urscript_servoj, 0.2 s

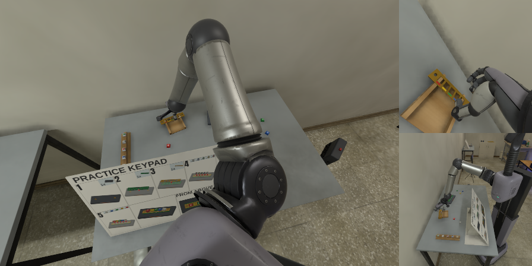R joints 121 32 -2 101 24 23 -34, 510 -327 51, 0 0 -100, 91 -42 0, 30, tips 13 10 91, 13 69 92, 5 36 62, -8 34 55. Torso joints 840. Base. Head -50 60. Camera 95 -52 676, 33 -39 -86, -76 -65 0
servoj([2.1197, 0.5498, -0.0282, 1.7677, 0.4167, 0.4064, -0.5914])
rq_move(161)
set_thumb([0.013, 0.010, 0.091])
set_index([0.013, 0.069, 0.092])
set_middle([0.005, 0.036, 0.062])
set_ring([-0.008, 0.034, 0.055])
set_torso([0.840])
set_base([0.000, 0.000, 0.0000])
set_head([-0.8648, 1.0386])

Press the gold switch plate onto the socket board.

servoj([2.0452, 0.5574, 0.0175, 1.7185, 0.3913, 0.4178, -0.5865])
rq_move(159)
set_thumb([0.013, 0.010, 0.090])
set_base([0.000, 0.000, 0.0003])
